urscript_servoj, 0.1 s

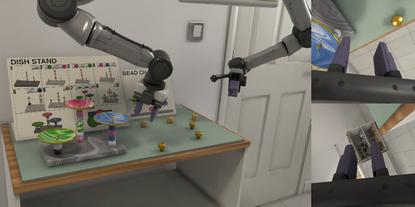R joints 3 52 -60 105 100 -71 -22, 127 -188 970, -64 63 -44, 31 -31 -90, 26. L joints -5 65 -104 130 -34 -76 62, -15 298 969, 27 8 -96, -69 -68 -25, 42. Torso joints 776. Base. Camera -898 745 1304, 84 -46 -29, -46 -88 5
servoj([0.0440, 0.9071, -1.0389, 1.8400, 1.7433, -1.2317, -0.3889]) # right
rq_move(186) # right
servoj([-0.0807, 1.1362, -1.8217, 2.2604, -0.5915, -1.3228, 1.0891]) # left
rq_move(140) # left
set_torso([0.776])
set_base([0.000, 0.000, 0.0000])

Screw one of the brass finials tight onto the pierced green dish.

servoj([0.0438, 0.9086, -1.0383, 1.8422, 1.7439, -1.2314, -0.3879]) # right
servoj([-0.0669, 1.0580, -1.7857, 2.2205, -0.4293, -1.2945, 1.1267]) # left
set_base([0.000, 0.000, -0.0001])
